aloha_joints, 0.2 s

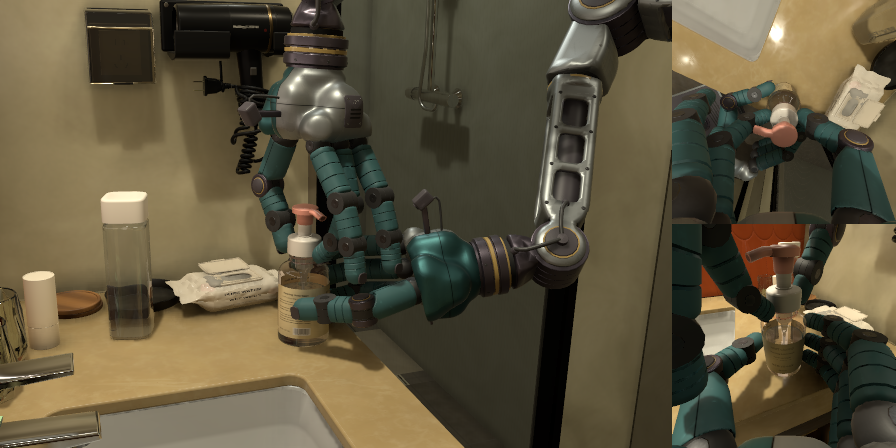R joints 16 89 22 101 153 68 -134, 818 152 64, 88 44 -18, 44 -90 0, 65, tips 0 -48 231, 37 44 234, 0 45 234, -37 45 234. L joints -34 74 -59 74 41 55 143, 828 156 145, 3 6 -100, 95 -30 1, 40, tips 0 36 232, 37 -124 232, 0 -32 235, -37 -124 232. Torso joints 206. Camera 401 1000 424, 40 -88 -26, -91 -42 2
[-0.585, 1.297, -1.038, 1.298, 0.720, 0.955, 2.490, 0.20, 0.000, 0.036, 0.232, 0.037, -0.124, 0.232, 0.000, -0.032, 0.235, -0.037, -0.124, 0.232, 0.281, 1.551, 0.379, 1.762, 2.673, 1.192, -2.334, 0.32, 0.000, -0.048, 0.231, 0.037, 0.044, 0.234, 0.000, 0.045, 0.234, -0.037, 0.045, 0.234, 0.206]

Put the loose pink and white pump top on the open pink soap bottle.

[-0.582, 1.302, -1.033, 1.299, 0.723, 0.946, 2.488, 0.12, 0.000, 0.027, 0.229, 0.037, -0.124, 0.232, 0.000, -0.018, 0.231, -0.037, -0.124, 0.232, 0.282, 1.552, 0.379, 1.761, 2.670, 1.193, -2.332, 0.25, 0.000, -0.027, 0.226, 0.037, 0.034, 0.232, 0.000, 0.033, 0.232, -0.037, 0.032, 0.232, 0.206]
